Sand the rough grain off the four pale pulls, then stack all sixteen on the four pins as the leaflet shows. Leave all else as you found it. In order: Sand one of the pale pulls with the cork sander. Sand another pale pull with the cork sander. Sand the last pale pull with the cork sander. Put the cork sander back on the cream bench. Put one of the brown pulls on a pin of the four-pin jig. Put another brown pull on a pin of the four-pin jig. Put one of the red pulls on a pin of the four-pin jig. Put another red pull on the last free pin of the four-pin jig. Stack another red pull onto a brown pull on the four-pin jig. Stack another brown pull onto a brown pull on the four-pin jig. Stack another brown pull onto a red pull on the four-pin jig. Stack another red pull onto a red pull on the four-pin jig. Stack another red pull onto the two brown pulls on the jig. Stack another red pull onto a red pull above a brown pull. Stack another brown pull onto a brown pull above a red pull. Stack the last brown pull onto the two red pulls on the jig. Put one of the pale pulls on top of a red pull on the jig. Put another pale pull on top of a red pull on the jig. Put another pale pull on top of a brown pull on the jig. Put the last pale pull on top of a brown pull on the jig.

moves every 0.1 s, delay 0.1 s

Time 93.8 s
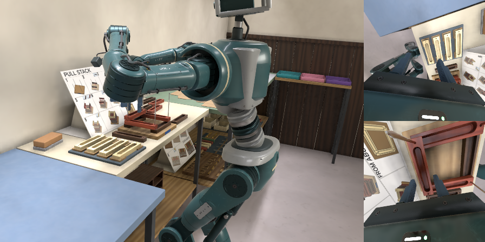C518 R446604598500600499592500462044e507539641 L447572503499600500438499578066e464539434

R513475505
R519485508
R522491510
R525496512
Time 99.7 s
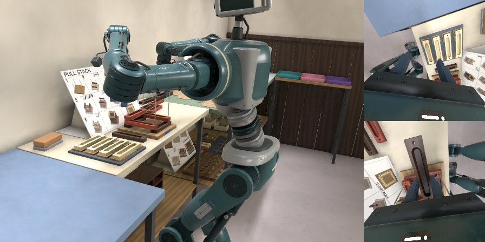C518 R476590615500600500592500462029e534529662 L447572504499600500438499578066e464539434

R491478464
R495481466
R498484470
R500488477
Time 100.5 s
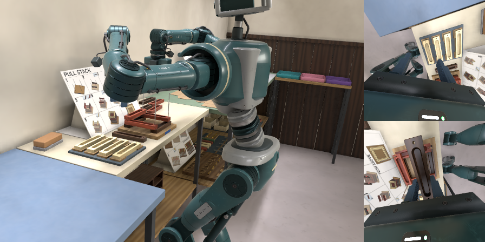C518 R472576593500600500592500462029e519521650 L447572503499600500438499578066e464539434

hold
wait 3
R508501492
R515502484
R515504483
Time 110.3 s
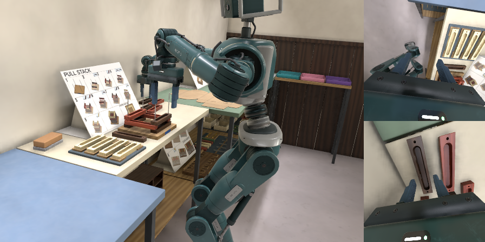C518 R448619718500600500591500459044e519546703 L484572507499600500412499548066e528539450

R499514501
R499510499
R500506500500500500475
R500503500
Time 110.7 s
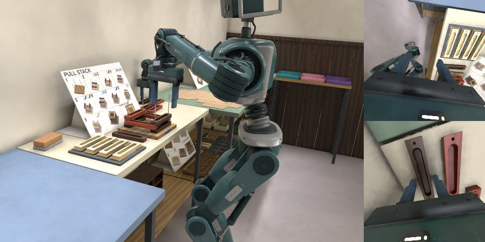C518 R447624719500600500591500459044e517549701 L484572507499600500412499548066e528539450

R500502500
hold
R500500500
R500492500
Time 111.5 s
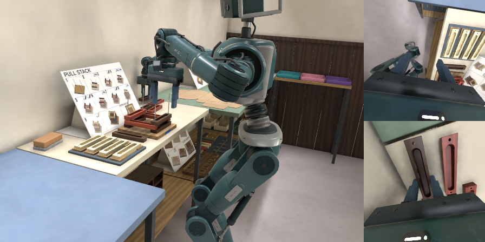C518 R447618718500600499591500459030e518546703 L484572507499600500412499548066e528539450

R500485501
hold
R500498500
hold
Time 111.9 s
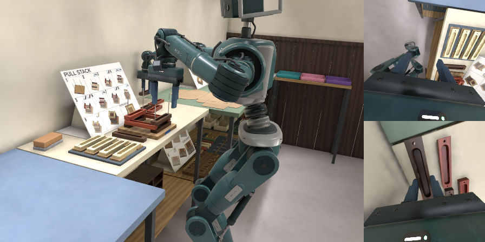C518 R447611719500600499591500459030e519543703 L484572507499600500412499548066e528539450

hold
R502495489500505500500
R504490478501510500500
R506486468501514500500e511488507
R508484461500516500500
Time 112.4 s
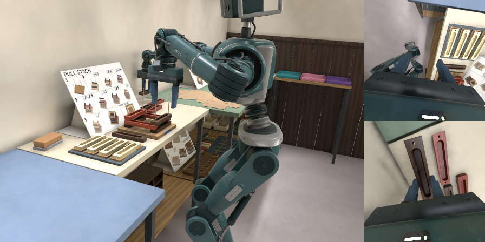C518 R448609714500600500588500452030e521542705 L484572507499600500412499548066e528539450

R509481455500518500500
R510480452500520499500
R509478449499520500500
R509478448499520500500
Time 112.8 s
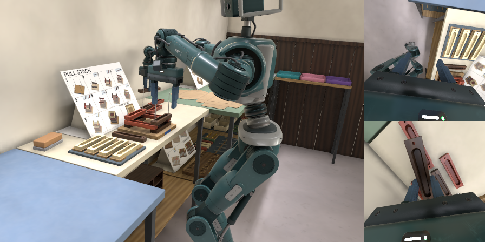C518 R452602696500600500573500432030e525538707 L484572507499600500412499548066e528538450

R511478447500520500500e494490496
R510479446500520500500e492486494
R510479446500520500500e487488491
R510479447499521499500e484489489
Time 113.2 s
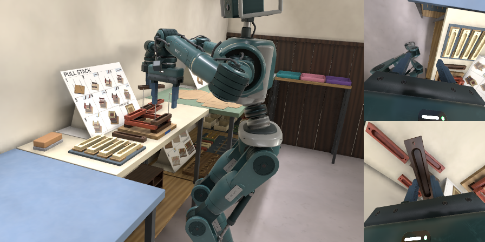C518 R456593674500600500551500414030e524533706 L484572507499600500412499548066e528539450

R510480446499521499500
R510480446499520500500
R510481446500520500500
R510481446500520500500
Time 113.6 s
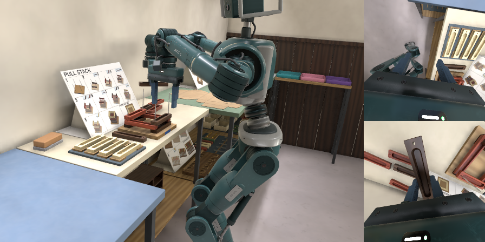C518 R460585651500600500523500403030e517529700 L484572507499600500412499548066e528539450

R509483446500520500500
R509485445499520500500e477484473
R508488447499520500500e478482470
R507491450499520500500e479486469
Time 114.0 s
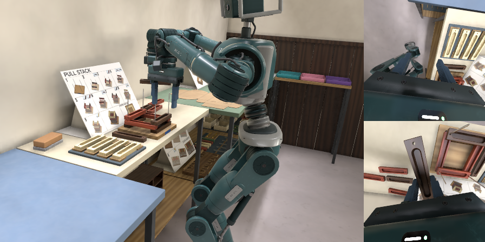C518 R464577629500600500495500400030e507523690 L484572507499600500412499548066e528539450

R505495455500518500500
R504499460500516500500
R503501470499512500500
R502502480499508500500
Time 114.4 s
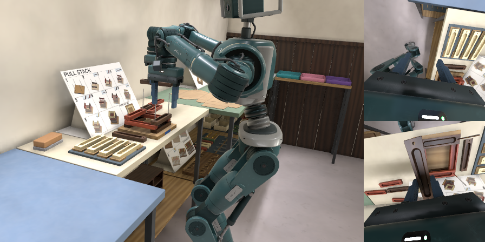C518 R467575610501600500469501405030e498518677 L484572507499600500412499548066e528539450

R501502490
R500501496500501500500
hold
hold
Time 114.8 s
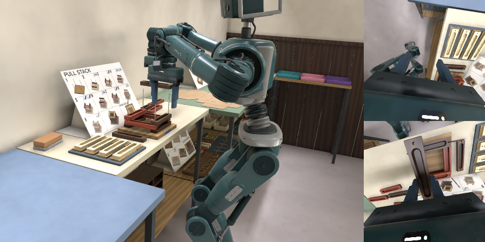C518 R467576604501600500462500408030e496518673 L484572507499600500412499548066e528539450

hold
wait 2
R499503511
R499507521
R499509523
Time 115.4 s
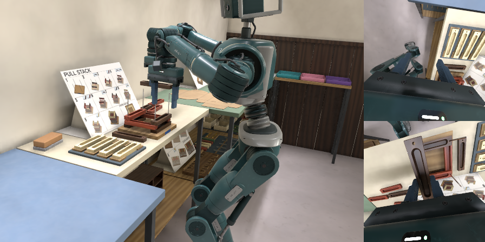C518 R467576607501600500462500408030e497518674 L484572507499600500412499548066e528539450

R499508517
R499508508
R500508503
R500509500
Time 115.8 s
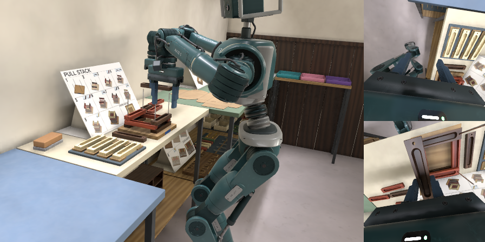C518 R467580613501600500462500407030e499521680 L484572507499600500412499548066e528539450

R500510500
R500514500
R500520500
R499534499
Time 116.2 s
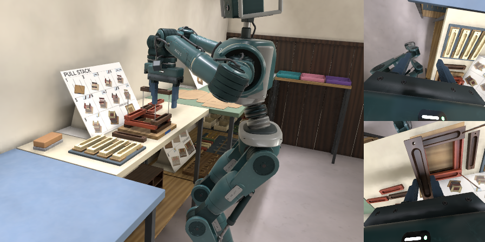C518 R467585613501600500462500407030e499523680 L484572507499600500412499548066e528539450

R499547499
R499546500e495519498
R500537500
R499523500
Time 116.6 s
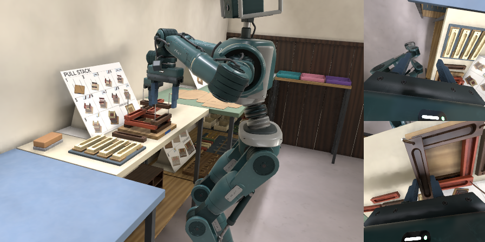C518 R467603613501600500462500407030e496530679 L484572507499600500412499548066e528539450

R499512500500500501515
hold
R500501500
hold
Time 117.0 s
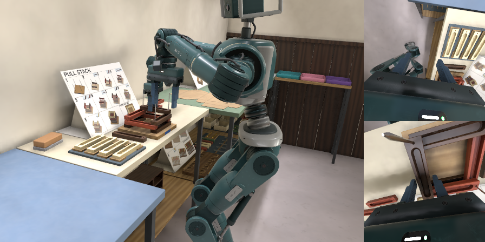C518 R467607612500600500462500407045e496533679 L484572507499600500412499548066e528539450

hold
hold
R500491500
R500480501
R500469500
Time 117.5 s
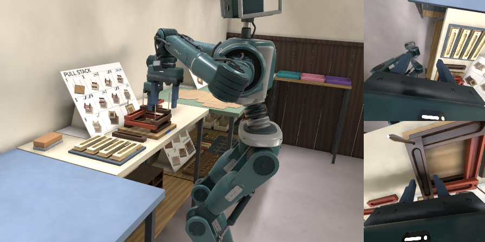C518 R467605612500600500462500407045e496533679 L484572507499600500412499548066e528539450

R501463502500501500500
R501467507500505500500
R501475515500510500500
R501484522500514500500
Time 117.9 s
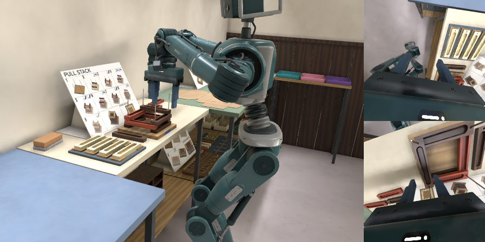C518 R467591614500600500458500409045e498526681 L484572507499600500412499548066e528539450

R500492527499517499500
R497498531499519500500
R494502533500520500500e517499519
R492505535500520500500
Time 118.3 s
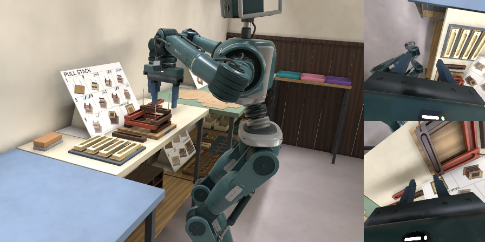C518 R466588626500600499436499423045e505525689 L484572507499600500412499548066e528539450

R489507536500520501500
R488510537500520501500
R486512536499519501500
R484514537499520501500
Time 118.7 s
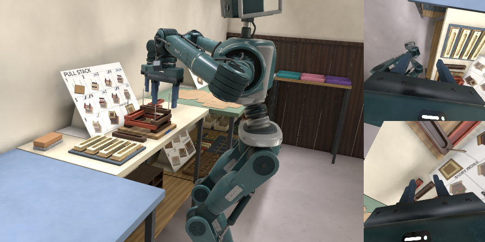C518 R462592641499600499417498444045e512527696 L484572507499600500412499548066e528539450

R483515536499520501500
R482515536500520502500
R481516535500519502500
R480516534500520502500
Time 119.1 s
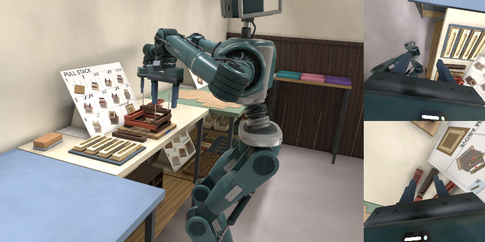C518 R454598656496600498405496470045e516531700 L484572507499600500412499548066e528539450

R478517532500520503500
R476517530500520504500e496506498
R475517528500519504500e494504496
R475516526500519504500
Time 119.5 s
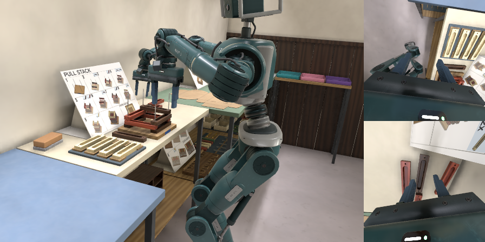C518 R445605670492600500400492499045e516534701 L484572507499600500412499548066e528539450

R476516525500520504500
R477516523501520504500
R478514520501519505500
R481513517502517505500
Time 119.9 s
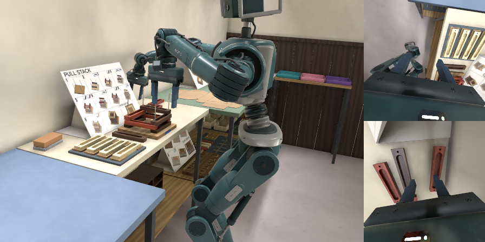C518 R435612680487599504405487527045e512537698 L484572507499600500412499548066e528539450

R485511514502516505500
R489509509502513504500
R494505505502508503500
R498503502501504502500
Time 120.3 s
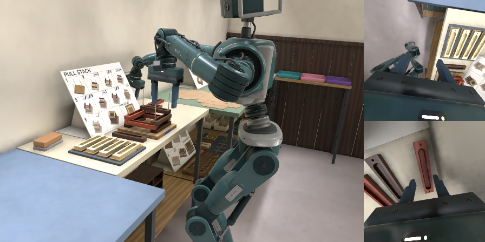C518 R429616685482598509413480546045e509540695 L484572507499600500412499548066e528539450

hold
hold
hold
R499504502500501500500
R498509504
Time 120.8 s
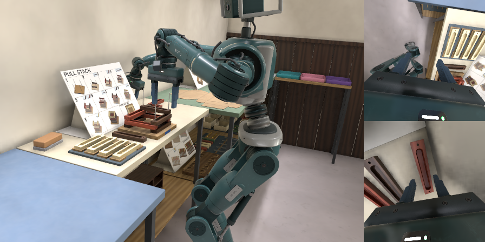C518 R429617685481598510415479548045e509540695 L484572507499600500412499548066e528539450

R497514503
R497514502
R498512501
R499508501499501499500
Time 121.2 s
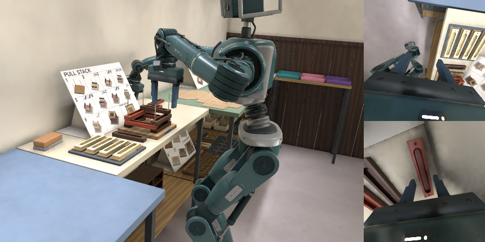C518 R428622687481598510415479548045e508543694 L484572507499600500412499548066e528539450

R503505498497500495500
R507505496495500490500
R509504495493500487500
R509504495493500488475
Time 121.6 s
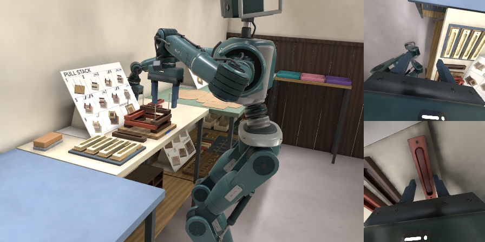C518 R429624686488599507414487549045e505545692 L484572507499600500412499548066e528539450

R506503496495500492500
hold
hold
R500498500
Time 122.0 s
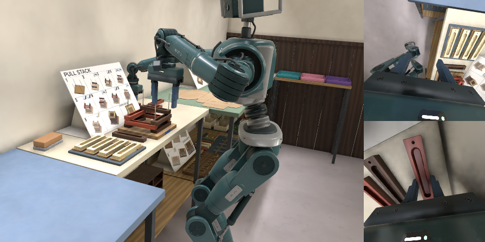C518 R431625685500600500413500550030e502547688 L484572507499600500412499548066e528539450

R500490500
R500480501
R500473501
R501472500
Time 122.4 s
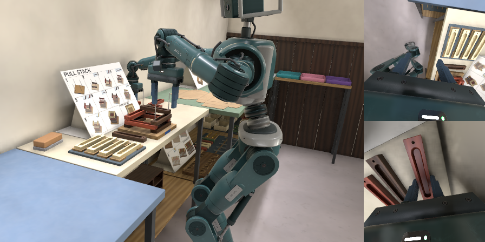C518 R431621685500600500413500550030e503545689 L484572507499600500412499548066e528539450

R500477500
R500485500
R500493500
hold
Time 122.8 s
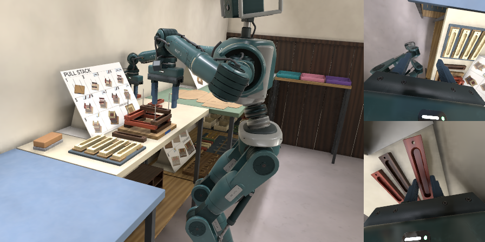C518 R431612685500600500413500550030e504541691 L484572507499600500412499548066e528539450

hold
R500500500
R501499501500499500500
R508495503500495500500
R516491505500490500500
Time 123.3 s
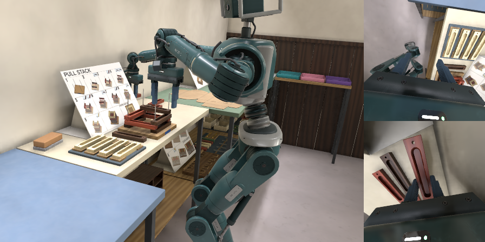C518 R431611685500600500413500550030e504540691 L484572507499600500412499548066e528539450

R522486505500486500500
R525483502500483500500
R526480495500481500500
R526479488500480500500
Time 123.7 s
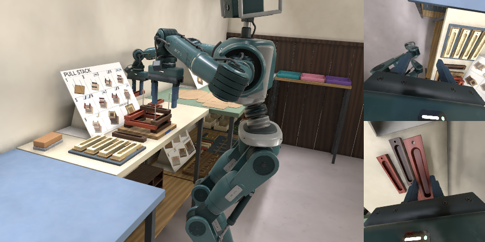C518 R440606686500600500405500533030e512537698 L484572507499600500412499548066e528539450

R523478479500480499500e517487510
R520478472500480499500e510486505
R517478463500480499500
R515478457500480500500
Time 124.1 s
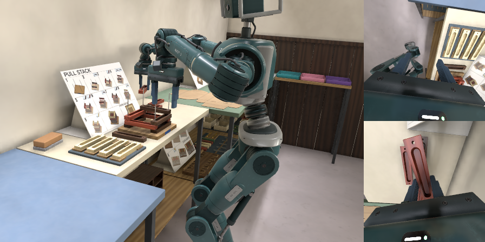C518 R449597678500600500400500504030e519532703 L484572507499600500412499548066e528539450

R512477453500480500500
R510478450500480499500
R508479448500480499500
R508481446499480500500
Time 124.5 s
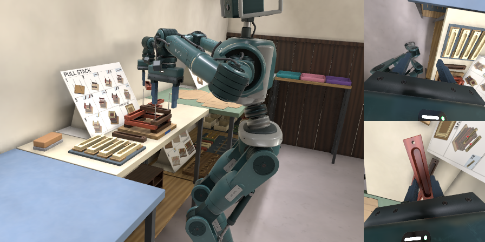C518 R455588659500600500403500475030e517528700 L484572507499600500412499548066e528538450

R507481445499480500500
R506483445500480500500e477486474
R505485444500480500500
R504487443499480500500
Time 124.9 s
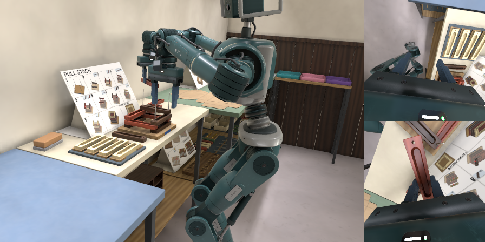C518 R458580636500600500415500448030e508523692 L484572507499600500412499548066e528539450

R503490443499480500500
R503494444500481500500
R503497445500480500500
R502499449499481500500
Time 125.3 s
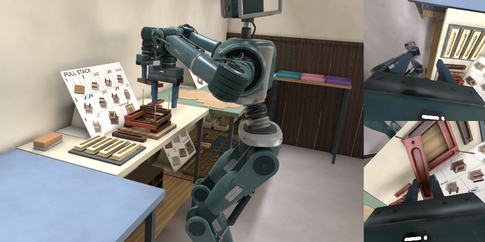C518 R459576613500600500433500426030e498520677 L484572507499600500412499548066e528539450

R502501454499482500500
R502502460500484500500
R501502470500488500500
R500502480499492500500
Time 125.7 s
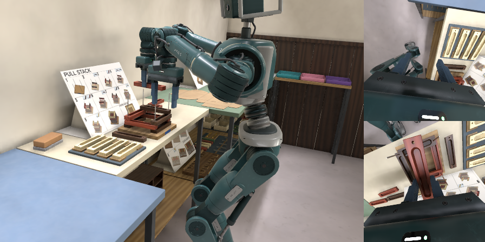C518 R460576593501600500455500411030e490520661 L484572507499600500412499548066e528539450

R500501490499495500500
hold
hold
hold
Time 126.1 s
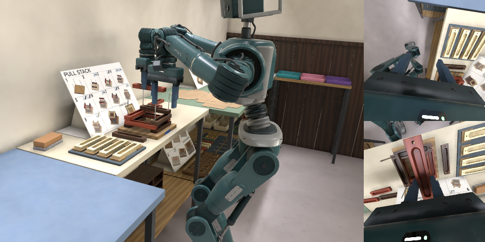C518 R460576588501600499462500407030e489520657 L484572507499600500412499548066e528539450

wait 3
R491503492
R483506485500501500500
R482508484
R486508488
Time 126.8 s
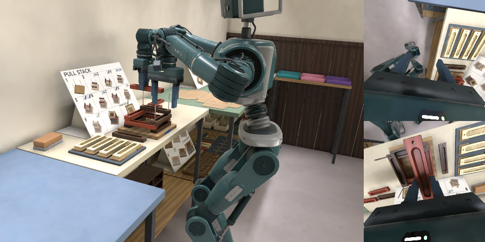C518 R457577585501600500462500408030e488521653 L484572507499600500412499548066e528539450

R493508494
R498508498
R500509499
R500510500
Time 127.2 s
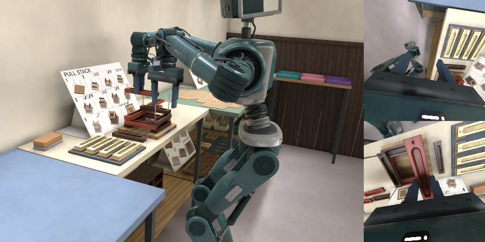C518 R453581581500600500461500408030e487524648 L484572507499600500412499548066e528539450

R500514500
R500520500
R500535500
R500547500
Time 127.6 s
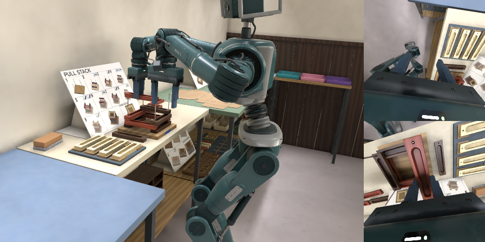C518 R453587581500600500461500408030e486527648 L484572507499600500412499548066e528539450

R500546499
R500536499
R500522500
R500512500500501500515
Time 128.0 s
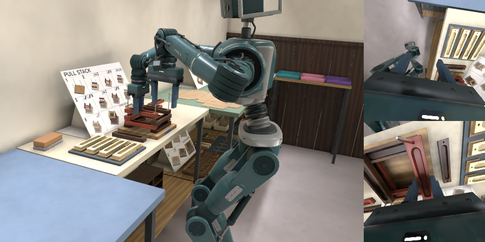C518 R453605581501600500462500408030e485536648 L484572507499600500412499548066e528539450

R499504500
hold
R500500500
hold
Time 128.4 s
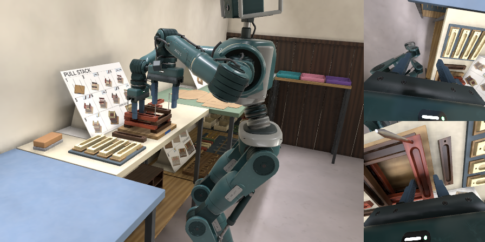C518 R453608581501600500461500408045e485537647 L484572507499600500412499548066e528539450

hold
hold
R500490500
R500480500
R500469500
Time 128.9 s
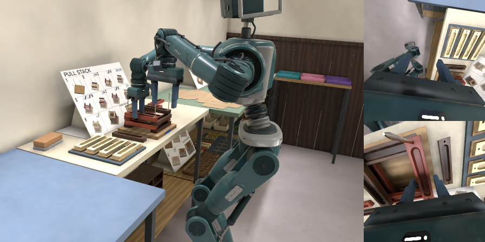C518 R453605581501600500461500408045e485537647 L484572507499600500412499548066e528539450

R501463502500499500500
R503466508500497500500e504478509
R506474515500495500500
R508484522500493500500
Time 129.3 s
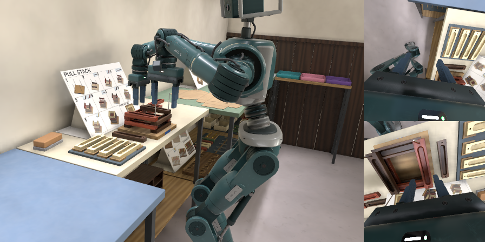C518 R454591583500600500463500407045e486529650 L484572507499600500412499548066e528539450

R510490527500491500500
R511495531500489500500
R511499534500488500500
R511502537501488500500
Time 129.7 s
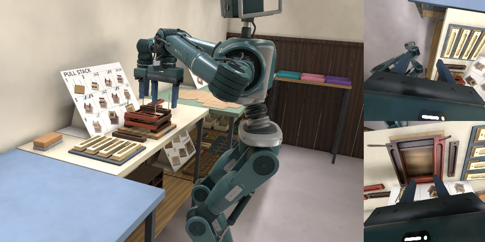C518 R458588595500600499477499403045e489526661 L484572507499600500412499548066e528539450

R510504540501487500500
R509506541500486500500
R507508542500486500500
R506510543501486499500
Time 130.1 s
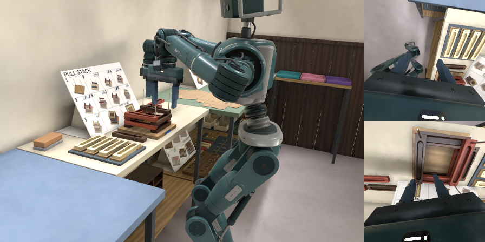C518 R462590612500600499496499400045e495527676 L484572507499600500412499548066e528539450

R504511544501485499500
R502511545500485500500
R501511546500485500500
R501512546501485500500e525505525
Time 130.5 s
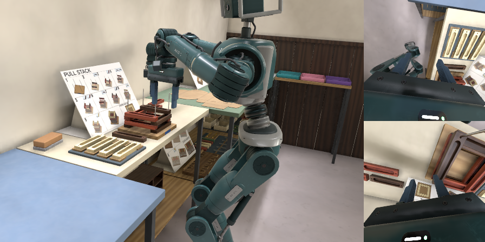C518 R464594630500600499517499402045e505531690 L484572507499600500412499548066e528539450

R500513545501485500500
R499512545500485500500
R499513546500485499500
R499513546501484500500
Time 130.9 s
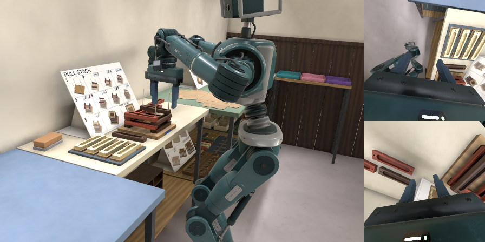C518 R464599649500600499538499408045e515534700 L484572507499600500412499548066e528539450

R499513545501484500500
R499513545500485500500
R498513545500485500500
R498513544500485500500
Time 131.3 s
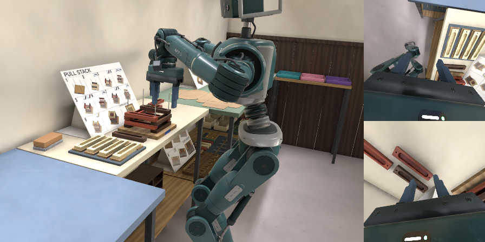C518 R464605668500600499558499419045e525537707 L484572507499600500412499548066e528539450

R498512543500485500500e513502506
R498512542500485500500
R498512541501486500500
R499512539501486500500
